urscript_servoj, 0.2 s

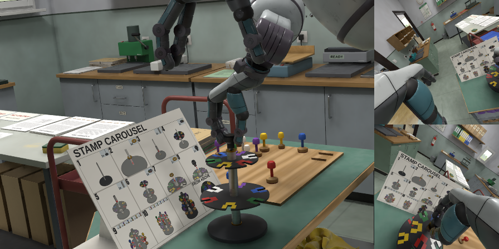R joints 124 -2 -104 98 71 -95 126, 613 243 246, 0 1 -100, 90 -43 -1, 24, tips 21 35 153, 33 80 154, 9 79 154. L joints 32 74 34 111 79 -103 11, 510 606 489, 0 0 -100, -100 0 0, 119, tips 21 14 152, 30 -130 154, 6 -130 154. Torso joints 498. Base. Camera 241 1377 590, 38 -89 -25, -93 -37 -10
servoj([2.1572, -0.0407, -1.8170, 1.7122, 1.2358, -1.6528, 2.1969]) # right
rq_move(204) # right
set_thumb([0.021, 0.035, 0.153]) # right
set_index([0.033, 0.080, 0.154]) # right
set_middle([0.009, 0.079, 0.154]) # right
servoj([0.5641, 1.2923, 0.5984, 1.9293, 1.3811, -1.7900, 0.1978]) # left
rq_move(0) # left
set_thumb([0.021, 0.014, 0.152]) # left
set_index([0.030, -0.130, 0.154]) # left
set_middle([0.006, -0.130, 0.154]) # left
set_torso([0.498])
set_base([0.000, 0.000, 0.0000])

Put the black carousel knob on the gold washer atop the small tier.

servoj([2.1524, -0.0435, -1.8165, 1.7066, 1.2331, -1.6649, 2.1989]) # right
rq_move(237) # right
set_thumb([0.022, 0.045, 0.151]) # right
set_index([0.033, 0.076, 0.153]) # right
set_middle([0.009, 0.077, 0.153]) # right
servoj([0.5643, 1.2939, 0.5946, 1.9287, 1.3818, -1.7872, 0.1990]) # left
set_base([0.000, 0.000, 0.0002])
